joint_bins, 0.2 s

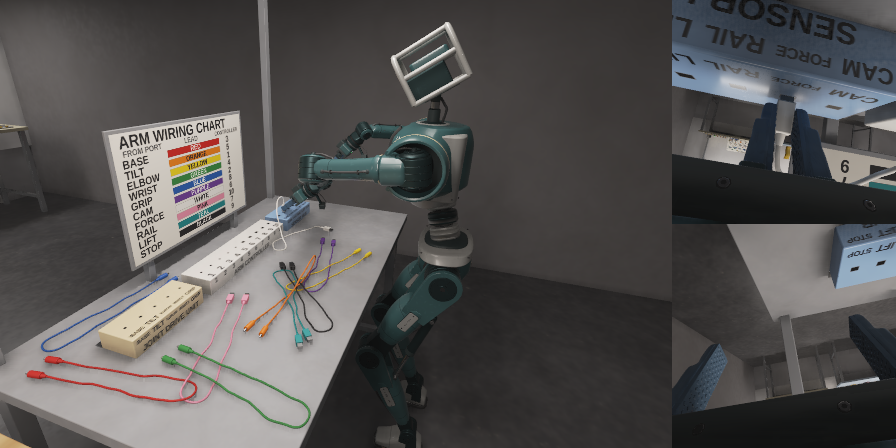R joints 51 84 -47 129 60 -66 48, 461 -345 207, 64 0 -76, 0 100 0, 110. L joints 84 -4 -111 76 35 -69 101, 577 -86 75, 77 -1 -64, 2 100 0, 15. Torso joints 405. Base. Camera -37 1204 598, 27 -88 -39, -95 -31 3

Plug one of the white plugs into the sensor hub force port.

128 127 128 127 128 128 128 255 125 127 127 125 126 130 129 0 128 128 128 128
